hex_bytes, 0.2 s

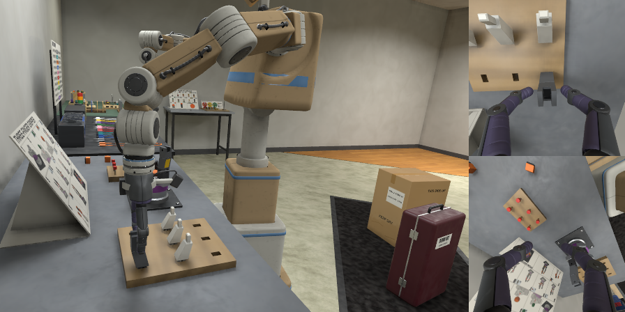R -346 179 1213, -6 97 -22, 96 -1 -27, 47, tips 0 -32 146, 0 32 147. L -173 338 586, 0 100 0, 41 0 -91, 45, tips 0 31 146, 0 -31 146. Base. Camera 422, 2 24 97, 100 -8 0

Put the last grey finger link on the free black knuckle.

800800800800800800A078008008008008008008017F97FB800800800A30800800800800800800800800800
